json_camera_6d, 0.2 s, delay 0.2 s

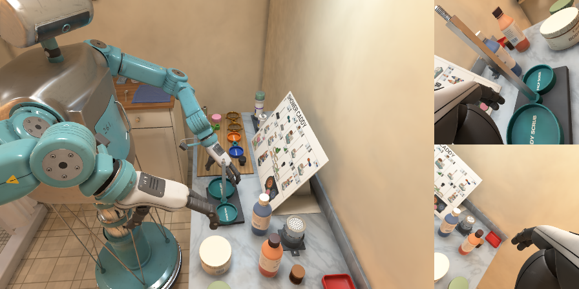R -80 144 459, 3 76 65, 100 -6 2, 96, tips 15 -27 115, 21 120 116, 4 120 117. L 15 118 948, 3 75 66, -79 -38 48, 96, tips 15 17 120, 21 -111 121, 4 -111 122. Base. Camera 787, -3 -76 -65
{"right": {"position": [-0.080, 0.144, 0.459], "rotation": [-0.051, -0.647, 0.761, 0.998, -0.056, 0.020], "gripper": 0.096, "thumb": [0.015, -0.027, 0.115], "index": [0.021, 0.120, 0.116], "middle": [0.004, 0.120, 0.117]}, "left": {"position": [0.015, 0.118, 0.948], "rotation": [-0.608, 0.537, -0.585, -0.793, -0.381, 0.475], "gripper": 0.096, "thumb": [0.015, 0.017, 0.120], "index": [0.021, -0.111, 0.121], "middle": [0.004, -0.111, 0.122]}, "base": [0.000, 0.000, 0.000]}

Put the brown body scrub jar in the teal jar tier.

{"right": {"position": [-0.080, 0.143, 0.459], "rotation": [-0.051, -0.646, 0.762, 0.998, -0.054, 0.022], "gripper": 0.096, "thumb": [0.015, -0.018, 0.120], "index": [0.021, 0.109, 0.122], "middle": [0.004, 0.110, 0.124]}, "left": {"position": [0.001, 0.018, 0.945], "rotation": [-0.645, 0.516, -0.564, -0.763, -0.406, 0.502], "gripper": 0.096, "thumb": [0.015, 0.017, 0.120], "index": [0.021, -0.112, 0.121], "middle": [0.004, -0.111, 0.122]}, "base": [0.000, 0.000, 0.000]}
